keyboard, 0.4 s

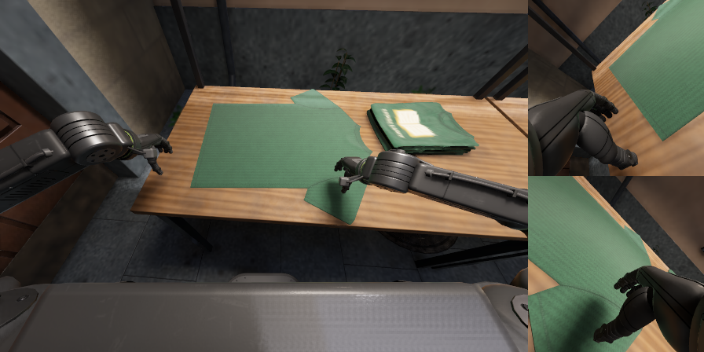R 240 459 295, 0 100 0, 0 0 100, 67, tips 13 1 106, 18 80 106, 3 82 105, -10 81 102, -23 81 89. L -283 389 313, 0 100 -1, 0 -1 -100, 64, tips 13 -2 105, 18 -78 106, 3 -80 105, -10 -79 102, -24 -81 89. Base. Head 0 56. Camera 1363, 0 83 56, 100 0 0

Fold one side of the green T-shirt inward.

R> f21 s20 x5 thumb 0 -3 -1 index 0 -2 -1 middle 0 -6 0 ring 0 -4 0 little 0 -2 1 L> d22 f54 w14 x8 thumb 0 -1 0 index 0 6 0 middle 0 7 0 ring 0 4 0 little 0 4 1
